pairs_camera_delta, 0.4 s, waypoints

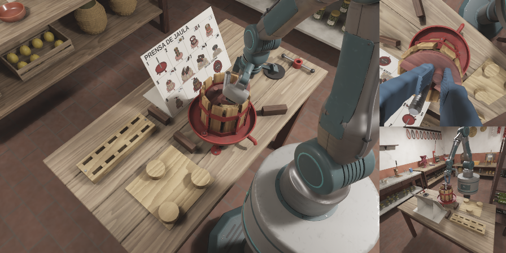R 167 -121 977, -9 45 89, -39 81 -45, 17. Base. Camera 1029, -1 -55 -83

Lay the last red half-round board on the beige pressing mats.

position x=-7 y=-3 z=+9 rotation rx=+0.1 ry=+0.1 rz=+0.3 grip=-17 | base forward=+0 left=+1 turn_left=+0.0
